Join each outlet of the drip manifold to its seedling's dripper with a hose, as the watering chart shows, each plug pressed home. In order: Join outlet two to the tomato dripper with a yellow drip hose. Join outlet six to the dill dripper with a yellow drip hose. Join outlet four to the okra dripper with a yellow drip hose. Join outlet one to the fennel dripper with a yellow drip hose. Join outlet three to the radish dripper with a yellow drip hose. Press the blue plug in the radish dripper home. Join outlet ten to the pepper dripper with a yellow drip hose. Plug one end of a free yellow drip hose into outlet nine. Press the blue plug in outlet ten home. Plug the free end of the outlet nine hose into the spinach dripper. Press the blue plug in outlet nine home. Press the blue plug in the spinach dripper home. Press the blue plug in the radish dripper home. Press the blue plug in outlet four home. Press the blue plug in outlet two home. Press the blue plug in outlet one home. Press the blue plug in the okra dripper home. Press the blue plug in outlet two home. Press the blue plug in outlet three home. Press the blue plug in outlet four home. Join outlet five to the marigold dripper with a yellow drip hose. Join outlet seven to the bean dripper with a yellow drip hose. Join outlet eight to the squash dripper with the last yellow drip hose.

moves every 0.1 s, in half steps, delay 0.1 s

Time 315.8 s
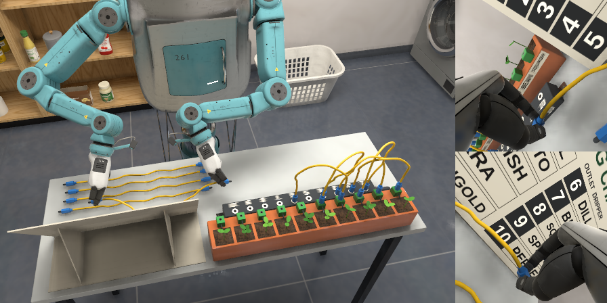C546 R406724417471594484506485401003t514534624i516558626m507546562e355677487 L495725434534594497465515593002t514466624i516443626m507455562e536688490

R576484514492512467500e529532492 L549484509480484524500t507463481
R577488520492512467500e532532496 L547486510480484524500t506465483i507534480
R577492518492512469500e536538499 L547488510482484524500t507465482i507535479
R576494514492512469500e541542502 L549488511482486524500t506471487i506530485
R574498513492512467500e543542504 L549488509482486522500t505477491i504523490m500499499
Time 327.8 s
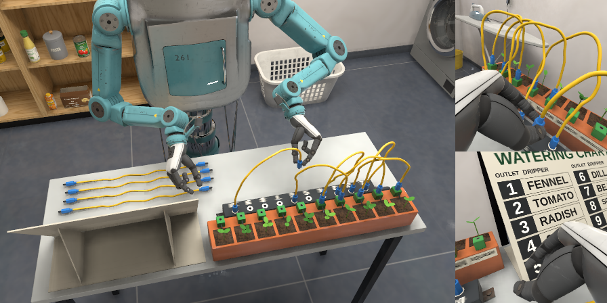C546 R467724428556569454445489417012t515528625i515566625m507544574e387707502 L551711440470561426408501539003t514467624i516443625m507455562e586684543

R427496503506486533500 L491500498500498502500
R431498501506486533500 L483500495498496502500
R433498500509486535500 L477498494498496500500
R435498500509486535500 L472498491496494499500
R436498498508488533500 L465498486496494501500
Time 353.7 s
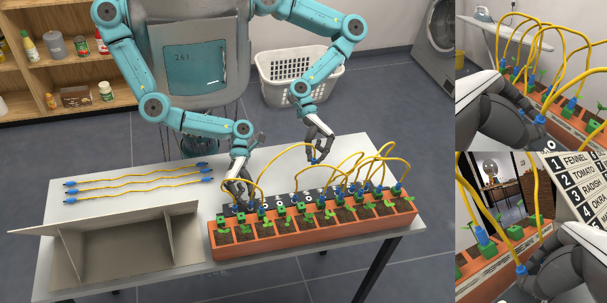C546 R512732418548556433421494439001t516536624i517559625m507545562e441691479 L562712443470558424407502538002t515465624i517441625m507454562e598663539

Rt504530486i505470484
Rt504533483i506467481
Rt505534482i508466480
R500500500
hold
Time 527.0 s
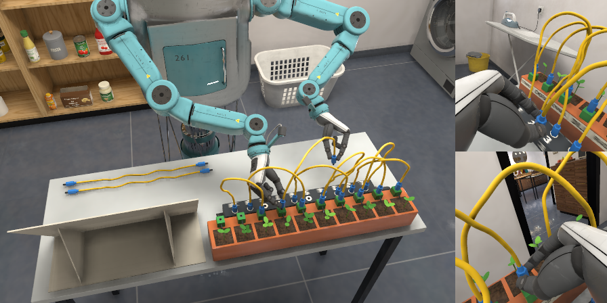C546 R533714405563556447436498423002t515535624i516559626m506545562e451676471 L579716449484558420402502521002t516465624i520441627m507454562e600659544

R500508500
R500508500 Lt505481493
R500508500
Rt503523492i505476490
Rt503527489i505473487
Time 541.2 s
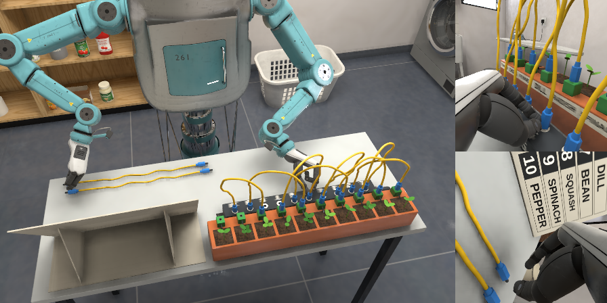C546 R373732438445582485522497402012t515528624i515566626m507543574e340651495 L559734428507563422402520507000t513456621i517449624m507454562e572694524

L495510495t502505503i499495501m500502509
L497512494t502502503i499495501m500502512
L502500498500500500500t501499501i501503499m500501509
Lm500500503
L502500498i501507498m500500499
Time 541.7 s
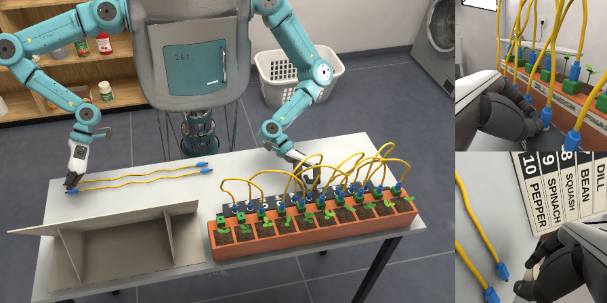C546 R373732438445582485522497402012t515528624i515566626m507543574e340651495 L559734429507563422402520507000t516457623i517446625m507457573e572694524

Lt500498499i501506498
Lm500500498
Lt499501500i500502499m500500501
L500500498t499503501i499499500m500500502
L500498498t499509501i499493500
L500494498t499516501i499490500
L500494498498500502500t500517501
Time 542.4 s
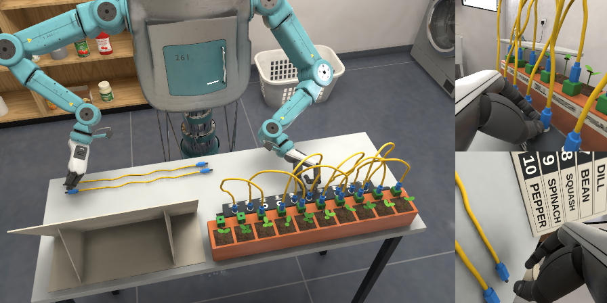C546 R373732438445582485522497402012t515528624i515566626m507543574e340651495 L558733428507563422402520507005t515468624i516439625m507457574e572694524

L499496496498498509500t500511500
L501498494496498513500t500502500
L500498492495498515500t500498500
L500496492493498516500
L500496492494498513500t500498500
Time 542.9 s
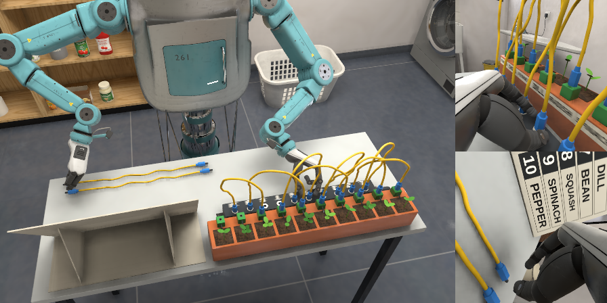C546 R373732438445582485522497402012t515528624i515566626m507543574e340651495 L558732426501559420400508505011t515472624i515436625m507457574e573694524

L501498494496498511500
L501498494496498509500
L499498496497498507500
L500500498
hold
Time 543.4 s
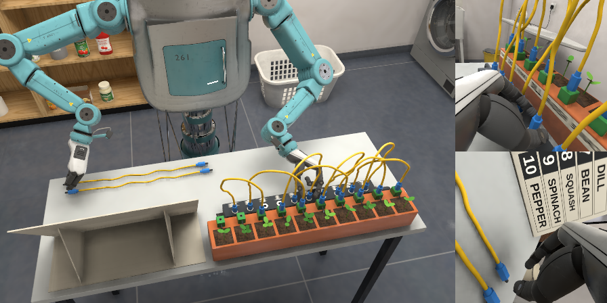C546 R373732438445582485522497402012t515528624i515566626m507543574e340651495 L558732425498558418400502503010t515472624i515436625m507457574e572694524

hold
hold
L502500502t500496500i500503500e496506509
L503500504e494508513
Lt500496500i500503500e498506509
Lt500496500i500504500
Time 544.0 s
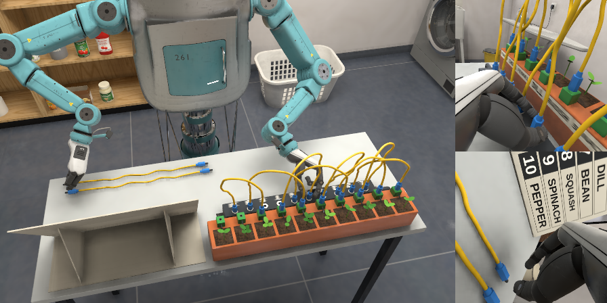C546 R373732438445582485522497402012t515528624i515566626m507543574e340651495 L559732426498558418400502503006t515468624i515438625m507457574e572695526

Lt500496500
Lt500501500i500500501
Lt501487495i502513495m500500499
Lt503473488i505526487m500500497
Lt505463481i508535480
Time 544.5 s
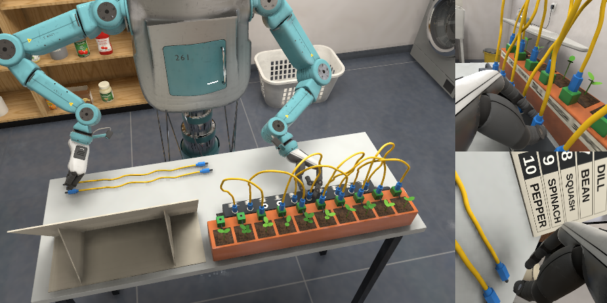C546 R373732438445582485522497402012t515528624i515566626m507543574e340651495 L558732426498558418400502503001t515465624i516441625m507457572e572695526

L500500500i507533481m500500497
Lm500500497
Lm500500497
Lm500500497
L500506502
L500512502m500500497
L500516502
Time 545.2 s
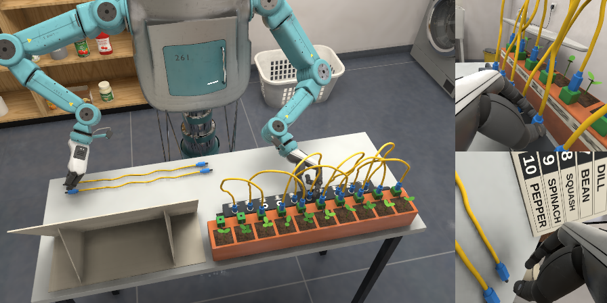C546 R373732438445582485522497402012t515528624i515566626m507543574e340651495 L558732426498557418400502503001t516465623i516441625m507456567e571695526

L500518502m500500497
L498518502
hold
L500516500m500499499
L500518500
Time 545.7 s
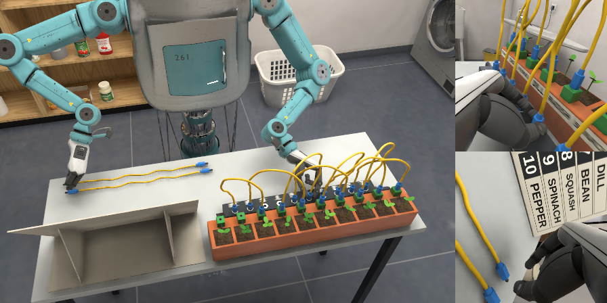C546 R373732438445582485522497402012t515528624i515566626m507543574e340651495 L559733426499557418400502503001t517465623i516441624m507456564e571696526

L500520502
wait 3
Lt501466482m500499499
hold
hold
L500516500
L500512500
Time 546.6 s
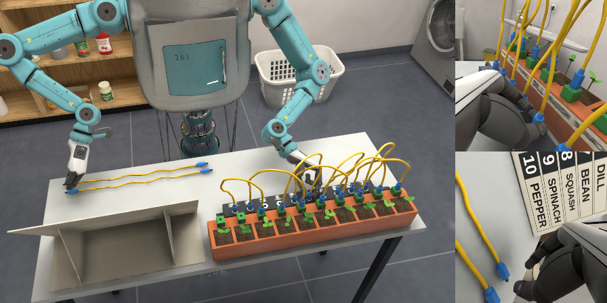C546 R373732438445582485522497402012t515528624i515566626m507543574e340651495 L559733426499556417400502503002t517465623i516441624m507454562e571696526

L500506500
L500500502
L500496502
L500492500
L500490500
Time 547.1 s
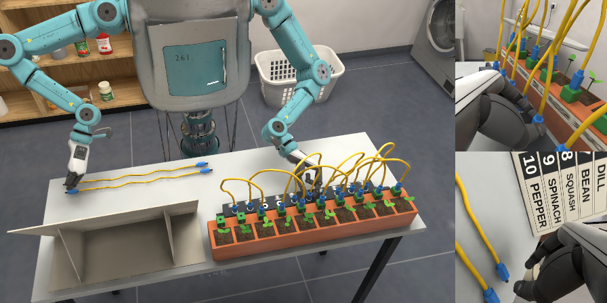C546 R373732438445582485522497402012t515528624i515566626m507543574e339651495 L558732426498558419400502503002t515465623i516441624m507454562e571696526

L500490500
L500494502
L500496502
hold
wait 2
L498494502
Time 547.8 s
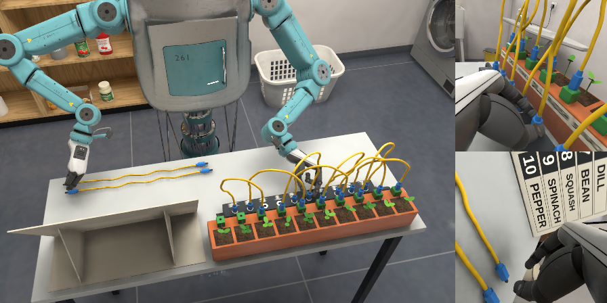C546 R373732438445582485522497402012t515528624i515566626m507543574e339651495 L558732426498558418400502503002t514465623i516441624m507454562e571696526

L498494500
L500492500
Lt507466483i507534481
hold
hold
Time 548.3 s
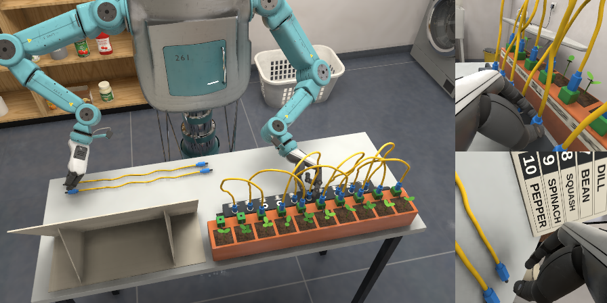C546 R373732438445582485522497402012t515528624i515566626m507543574e339651495 L558732426498558418400502503002t513465623i516441625m507454562e571696526

hold
hold
L500492502
L500488502
L500486502
L500490502
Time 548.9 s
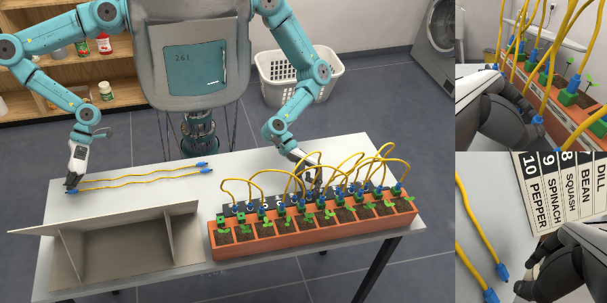C546 R373732438445582485522497402012t515528624i515566626m507543574e340651495 L558729426498557418400502503002t514465623i516441625m507454562e572695526

L500494502
L498496500
L498498500
hold
hold
